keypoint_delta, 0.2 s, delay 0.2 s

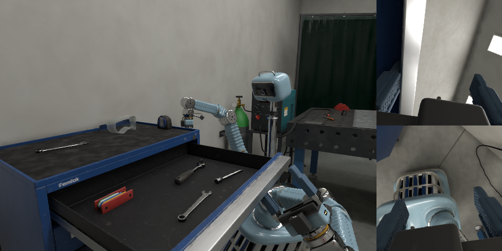R -5 351 1381, 0 100 0, -15 0 99, 94. L 213 246 520, -55 -73 41, 58 -68 -44, 94. Camera 1190, 0 19 98, 100 2 0

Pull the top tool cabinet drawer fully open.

R501499499500501501500501501 L502499499499501500499500500
